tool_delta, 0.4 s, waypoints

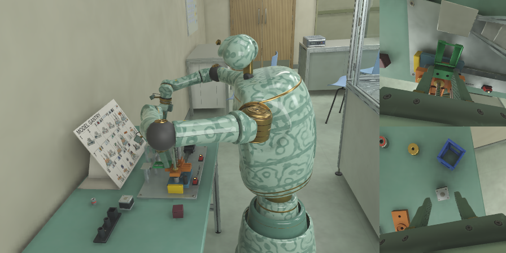R -205 649 1711, -21 98 4, 18 0 98, 50. L -135 604 1131, 20 98 -3, 16 0 99, 37. Base. Camera 704, -3 37 93, 100 8 0

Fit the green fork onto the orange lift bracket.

R500500500 L501500509500500500491 B500500500
